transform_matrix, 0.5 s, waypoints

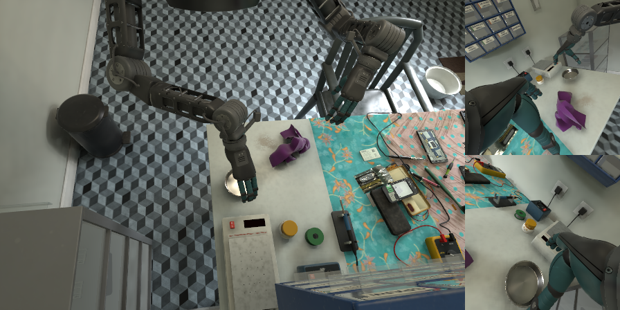R 606 50 100, 1 0 -100, 97 26 1, 96, tips 15 -27 114, 21 120 115, 4 121 116, -13 121 112. L 421 352 195, 0 -20 -98, -91 41 -8, 96, tips 15 12 123, 21 -106 124, 4 -106 125, -13 -107 122. Base. Camera 861 -62 859, -40 10 -91, 10 99 7
right matrix: -0.257 0.966 0.013 0.606 0.966 0.257 0.001 0.050 -0.002 0.013 -1.000 0.100; gripper: 0.096; thumb: 0.015 -0.027 0.114; index: 0.021 0.120 0.115; middle: 0.004 0.121 0.116; ring: -0.013 0.121 0.112
left matrix: -0.420 -0.907 0.003 0.421 -0.890 0.412 -0.195 0.352 0.176 -0.085 -0.981 0.195; gripper: 0.096; thumb: 0.015 0.012 0.123; index: 0.021 -0.106 0.124; middle: 0.004 -0.106 0.125; ring: -0.013 -0.107 0.122
base: 0.000 0.000 0.000

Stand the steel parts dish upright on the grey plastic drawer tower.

right matrix: -0.257 0.966 0.011 0.604 0.966 0.257 0.000 0.049 -0.003 0.011 -1.000 0.020; thumb: 0.015 -0.021 0.117; index: 0.021 0.116 0.118; middle: 0.004 0.116 0.118; ring: -0.013 0.118 0.115
left matrix: -0.420 -0.908 0.003 0.421 -0.890 0.411 -0.195 0.352 0.176 -0.085 -0.981 0.195
